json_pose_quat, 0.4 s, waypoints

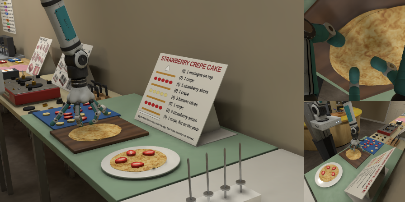R 503 34 42, 0 -1 -100, -20 -98 1, 52, tips 0 -34 134, 111 -36 131, 20 28 135, -20 27 135, -112 -37 130. Base. Camera -313 -1355 544, 62 74 -26, 75 -65 -6
{"arm": {"position": [0.503, 0.034, 0.042], "rotation": [0.004, 0.995, -0.098, 0.001], "gripper": 0.052, "thumb": [0.000, -0.034, 0.134], "index": [0.111, -0.036, 0.131], "middle": [0.020, 0.028, 0.135], "ring": [-0.020, 0.027, 0.135], "little": [-0.112, -0.037, 0.130]}, "base": [0.000, 0.000, 0.000]}

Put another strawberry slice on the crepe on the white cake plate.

{"arm": {"position": [0.530, 0.176, 0.041], "rotation": [0.000, 1.000, -0.026, 0.000], "thumb": [0.000, -0.034, 0.135], "index": [0.113, -0.037, 0.129], "little": [-0.114, -0.037, 0.128]}}
